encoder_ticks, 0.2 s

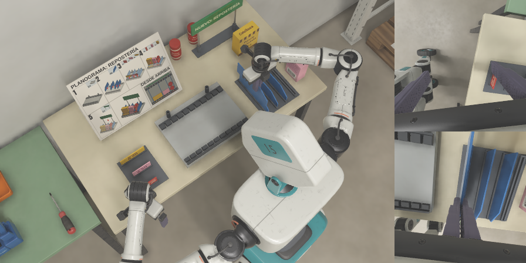R joints 93 63 -94 103 -89 89 -132, 450 -332 132, -1 -1 -100, -15 -99 1, 3. L joints 93 77 -79 125 -82 101 -32, 350 331 198, 0 0 -100, 99 16 0, 128. Torso joints 406. Base. Camera -87 448 1852, 30 -25 -92, -69 -72 -3
3104,2764,984,3219,1035,3062,549,3,3102,2920,1146,3465,1116,3193,1681,128,406,0,0,2048

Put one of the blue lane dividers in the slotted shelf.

3093,2687,976,3221,1029,3041,628,0,3101,2921,1145,3465,1116,3192,1680,128,407,0,0,2048
